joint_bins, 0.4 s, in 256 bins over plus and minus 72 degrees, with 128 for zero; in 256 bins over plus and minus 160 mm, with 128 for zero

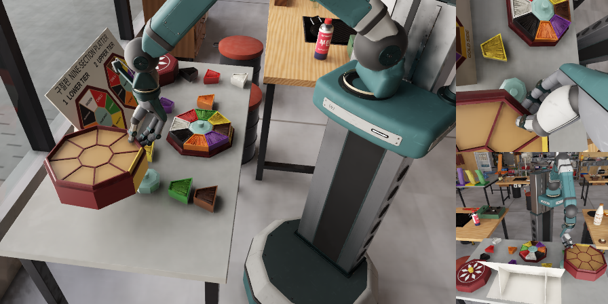R joints 37 45 92 43 149, 522 -344 187, 60 -7 -80, -79 8 -61, 13, tips 16 29 125, 22 56 125, 5 58 126. Torso joints 737. Base. Camera 851 331 793, -52 -54 -67, -74 67 3

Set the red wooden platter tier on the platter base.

140 110 155 119 116 0 128 128 127 128 129 129 128 128 128 128 128 128 128
